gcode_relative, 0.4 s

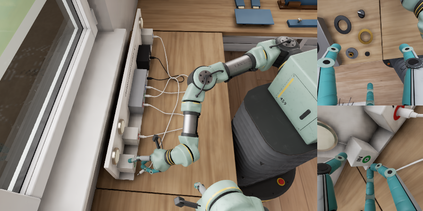R 712 -17 777, 71 -24 -67, -63 21 -75, 40, tips 0 -68 146, 8 5 149, -7 4 148. L 561 244 991, 0 0 -100, 0 -100 0, 142, tips 0 82 147, 71 -41 147, -71 -41 147. Base. Camera 684 254 1690, -11 -50 -86, -96 29 -4

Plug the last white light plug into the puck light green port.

T1 G91 G1 X-8.8 Y3.4 Z0.5 A0.0 B0.0 C14.5 S38.8
